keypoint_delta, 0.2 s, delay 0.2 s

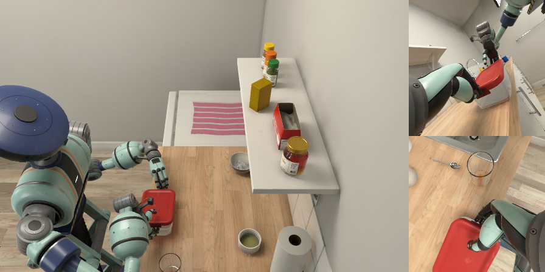R -195 1207 824, 29 65 70, 8 71 -70, 52, tips 15 13 124, 21 81 126, 4 80 125, -12 81 122. L -197 1250 1026, 25 71 -66, -24 70 67, 0, tips 12 -51 121, 21 -48 125, 2 -50 124, -13 -51 122. Camera 1308, 0 68 74, 100 0 0

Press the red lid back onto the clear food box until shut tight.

R500519499500504497499497503t500500500i500500500m500499500r500502500 L500500499500500501500500501t508472481i498521488m503510495r500499500
